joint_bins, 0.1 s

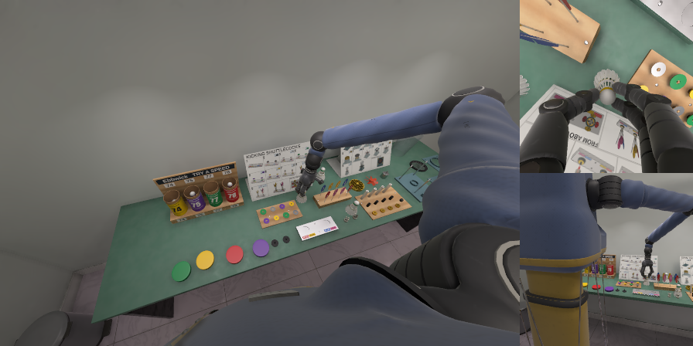R joints 88 60 -124 104 -55 -9 16, 635 -464 90, 0 0 -100, -43 90 0, 19, tips 0 -22 178, 15 19 179, -15 20 179. Torso joints 901. Base. Camera 131 -33 935, 63 -20 -75, -30 -95 0

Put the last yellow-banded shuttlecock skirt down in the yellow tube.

128 128 128 128 128 128 128 6 128 128 128 128 128 128 128 128 128 128 128 128 128
